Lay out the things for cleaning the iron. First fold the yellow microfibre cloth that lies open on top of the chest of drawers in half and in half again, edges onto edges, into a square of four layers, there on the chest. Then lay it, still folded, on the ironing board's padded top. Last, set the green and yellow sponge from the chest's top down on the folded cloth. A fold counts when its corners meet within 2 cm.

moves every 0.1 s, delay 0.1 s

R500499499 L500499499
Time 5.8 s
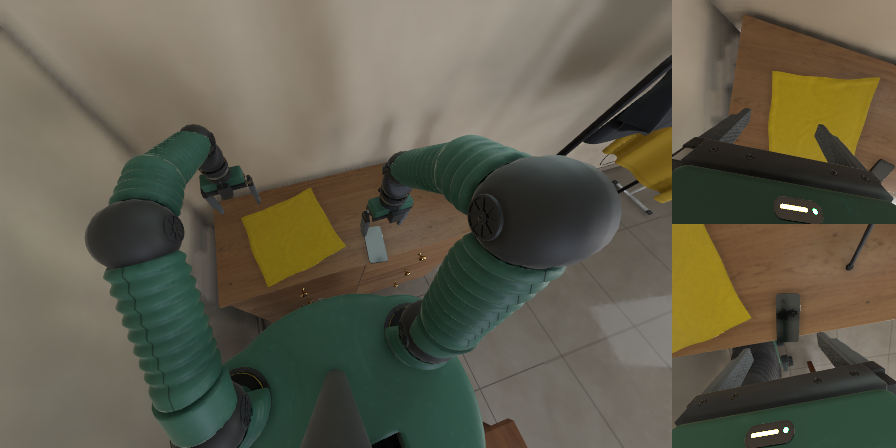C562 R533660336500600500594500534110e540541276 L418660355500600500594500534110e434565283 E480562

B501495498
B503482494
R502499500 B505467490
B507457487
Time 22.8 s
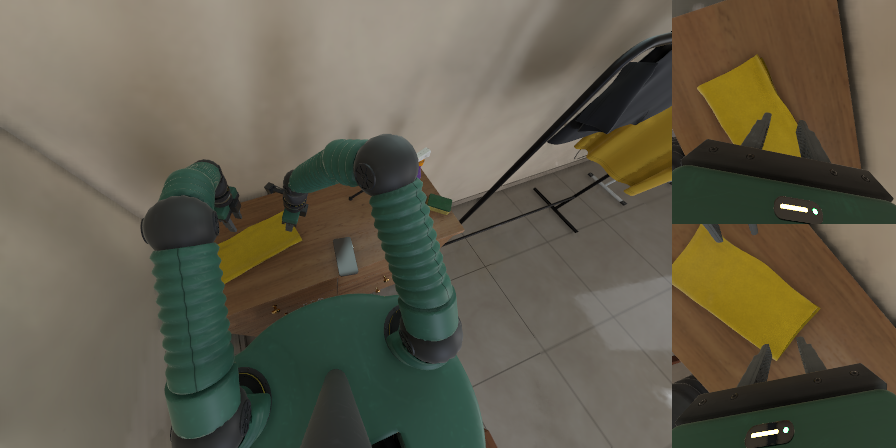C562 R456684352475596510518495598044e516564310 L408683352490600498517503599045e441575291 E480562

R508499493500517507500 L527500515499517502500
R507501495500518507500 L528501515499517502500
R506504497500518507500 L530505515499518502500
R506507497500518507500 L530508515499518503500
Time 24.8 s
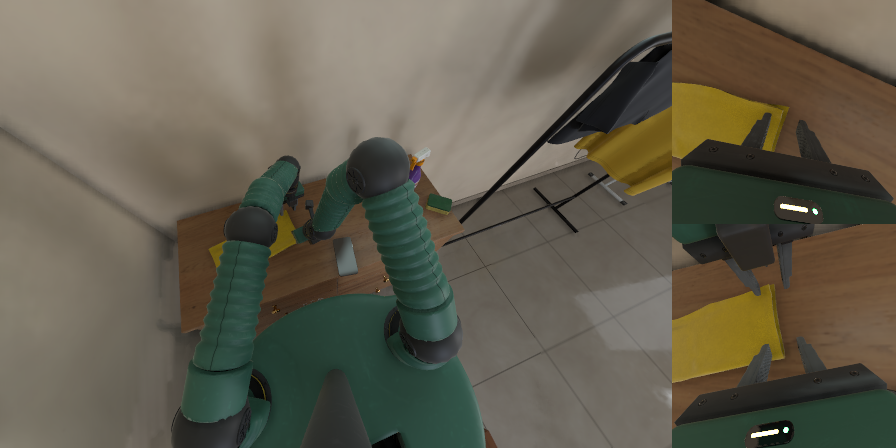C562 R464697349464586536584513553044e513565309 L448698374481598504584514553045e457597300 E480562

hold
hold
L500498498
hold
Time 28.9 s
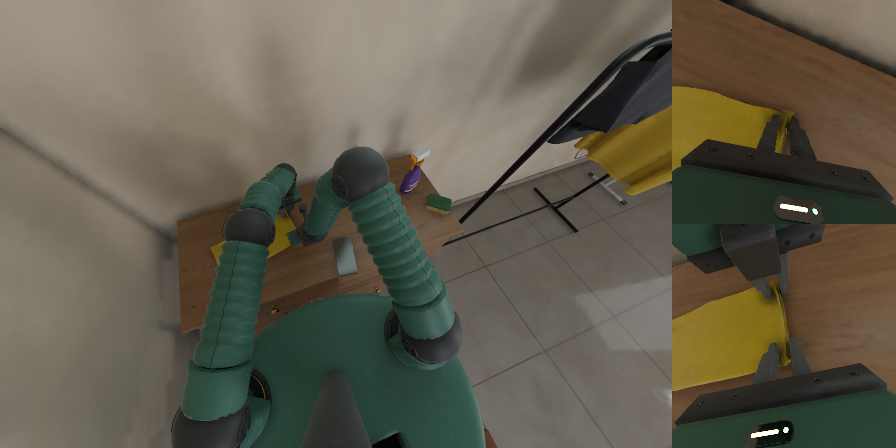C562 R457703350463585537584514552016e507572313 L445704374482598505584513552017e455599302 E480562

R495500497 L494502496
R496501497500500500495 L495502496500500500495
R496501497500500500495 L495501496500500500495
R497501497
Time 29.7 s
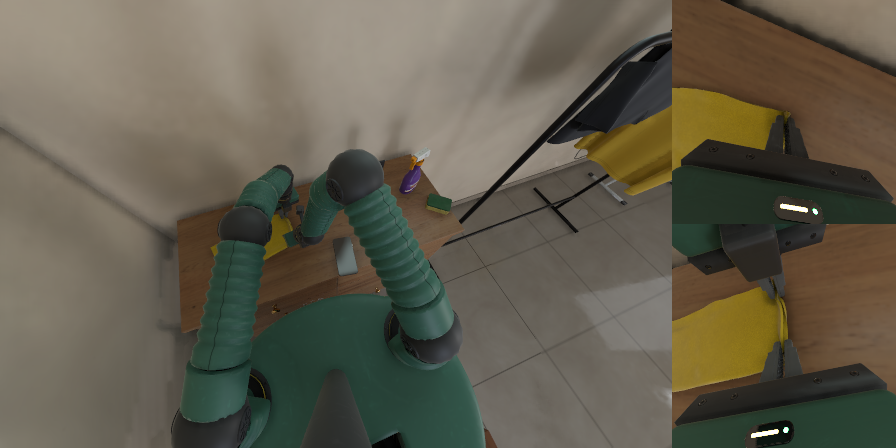C562 R455703349463585537584514552005e505572312 L443704372482598506585513552006e454597301 E480562

hold
R499502499
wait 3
Re505503507
Re513505513
Re517508516
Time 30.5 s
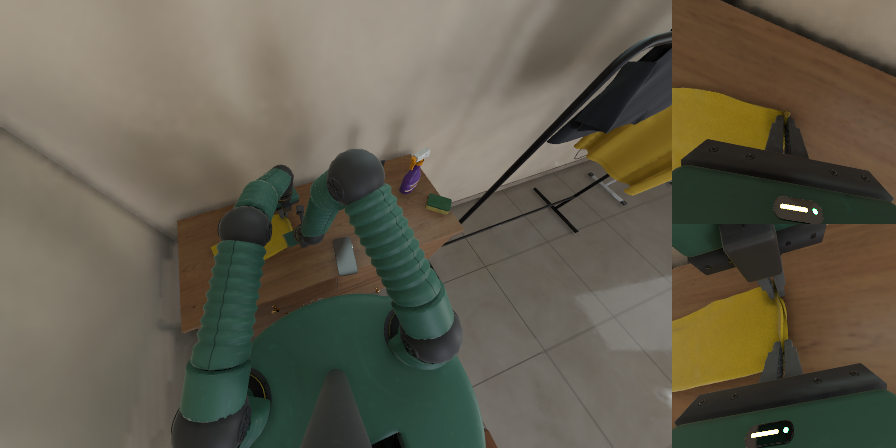C562 R455703349463585537584514552005e506572313 L443704373482598506585513552006e454597301 E480562

Re520509517 L498502498
R499501498e521510517
R496490497498499500500e515498506 L496491497
R493475495497498502500e509481490 L492476495499499499500
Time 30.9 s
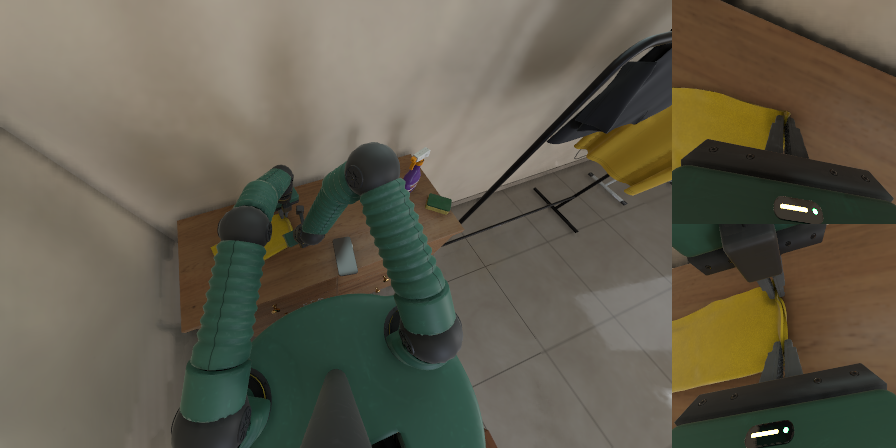C562 R455703349463585537584514552005e514575319 L443704372482598506585513552006e454597301 E480562

R488464492496499503500e504473480 L487464491500499499500
R482462487497500504500 L482461486501499498490
R476465483497500504500 L476463483501500498500
R471469480497500504500 L471468480501500498500
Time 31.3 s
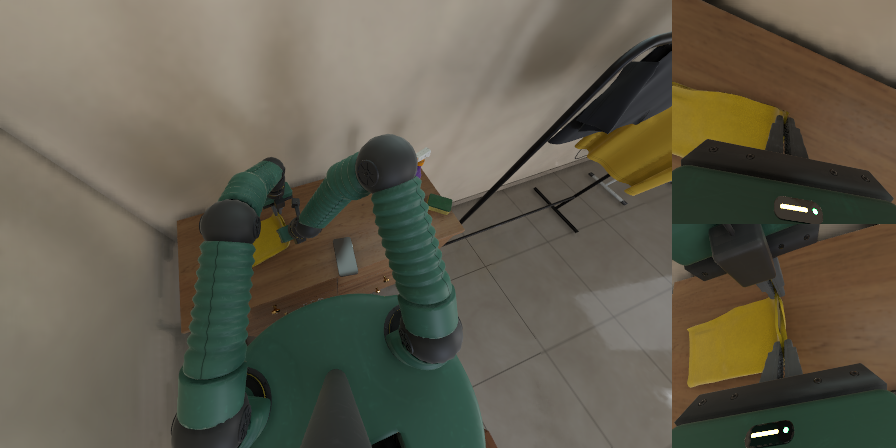C562 R451691346459585533583520552005e517565311 L438692369483598506584511553005e451585296 E480562

R465473478497500504500 L466473478501500498500
R461477476497500505500 L462477476501500498500
R459482474497500505500 L459482474501500498500
R459488473497500505500 L458488473501499497500
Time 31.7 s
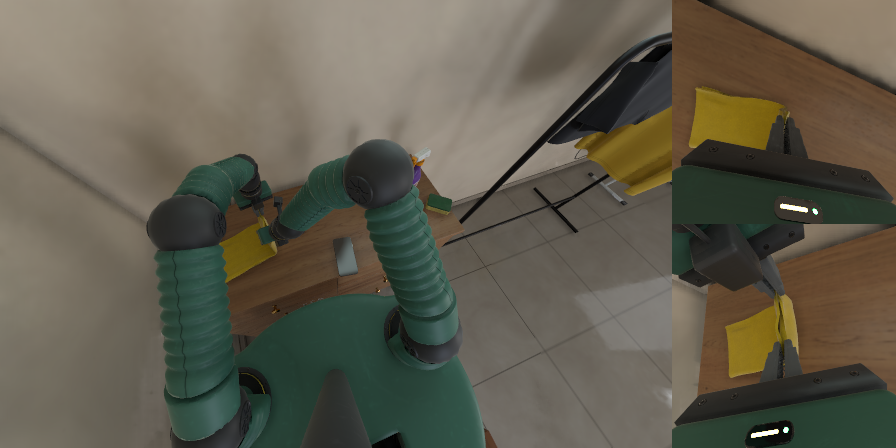C562 R437680337454584529582527551005e511559301 L425681360486599508585507553005e443571288 E480562

R459494474498500505500 L459494473
R460499475498500505500 L460499474501500498500
R463504476497500505500 L463504476501500498500
R467510478497500505500 L467510478501500498500
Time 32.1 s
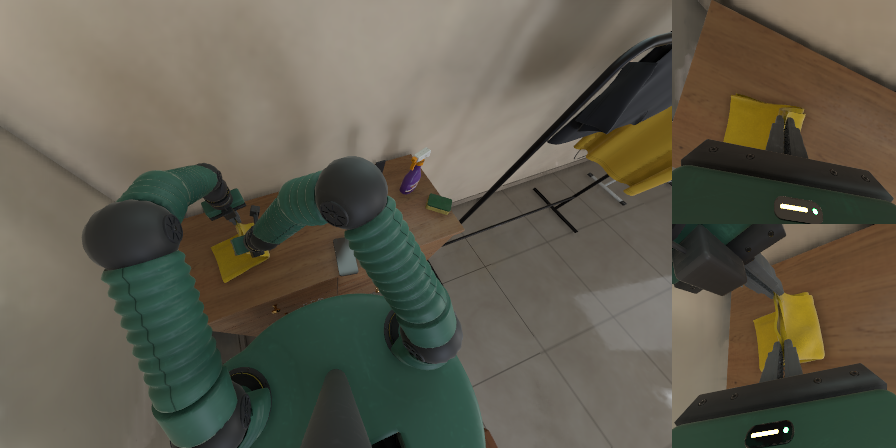C562 R419677326449582526580534550005e502560295 L407678349489599510585504553005e433565282 E480562

R472517481497500505500 L473517481501500498500
R477522485497500506500 L478522484502500498500
R484526489497499506500 L484526489502500498500
R490528493497500506500 L490528493502500498500
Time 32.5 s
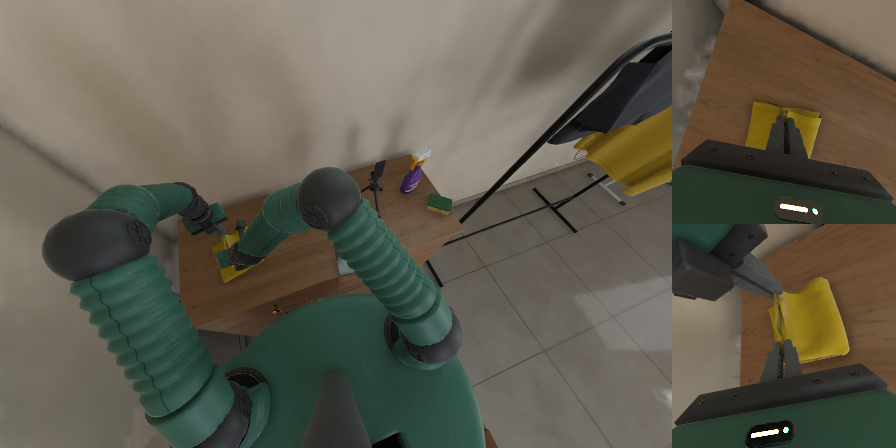C562 R407685318444580523578541548005e496570300 L395685341493599511585500553005e424566280 E480562

R496520497 L495520496
R500507499499500503500 L499507498
R502499499 L502499499
hold
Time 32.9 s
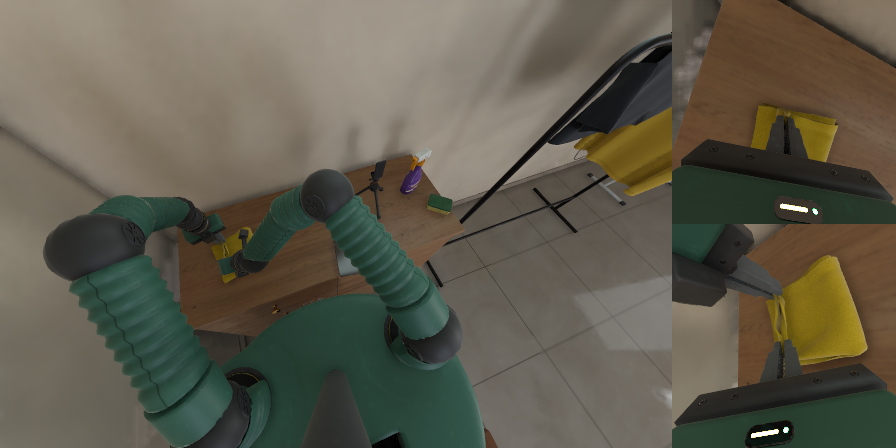C562 R404693316440577520575546547005e496580309 L392694339495599513585498553005e420570280 E480562

hold
L501498500500500499500
R501499500
R502499501
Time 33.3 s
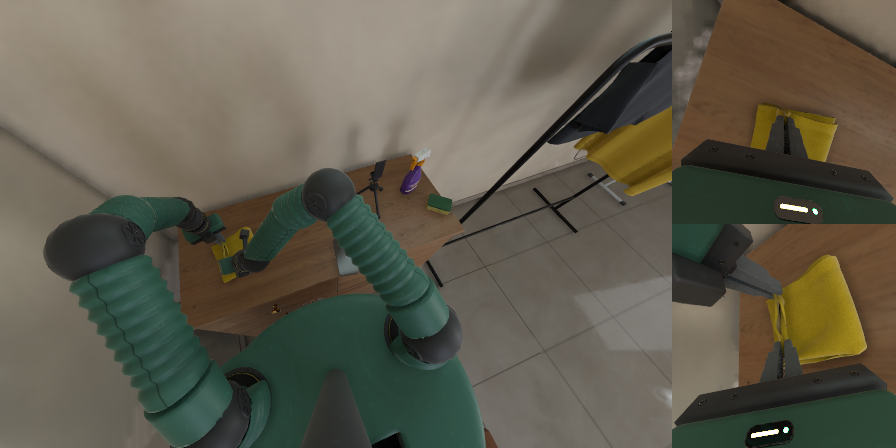C562 R404693316439577520575547547005e495581310 L391694339495599513585498553005e419570281 E480562

R503499500
hold
hold
R501498500500500500500 L501499499
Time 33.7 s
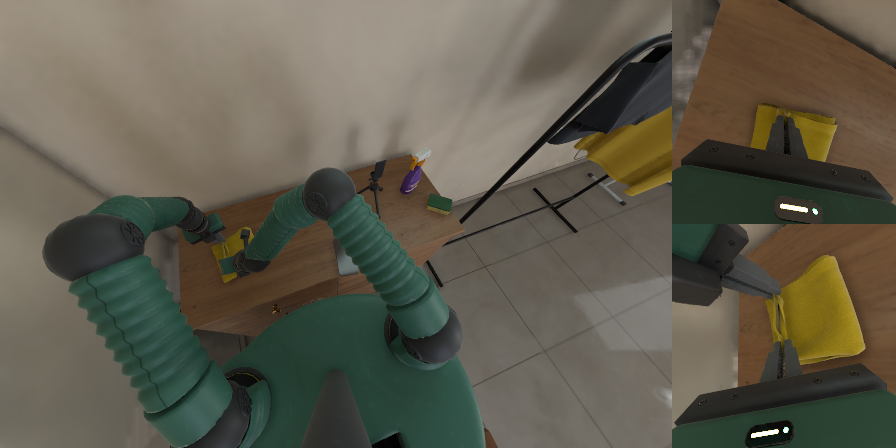C562 R404694316439577520575547547005e496581310 L391694339495599513585497553005e419570281 E480562

R500500499 L500501498
R498502497501500499500e495502497 L499502497501500499500
R497504495501500498500e490503493 L497504496502500498500
R496505494502500497500e488503490 L496506495502500497500
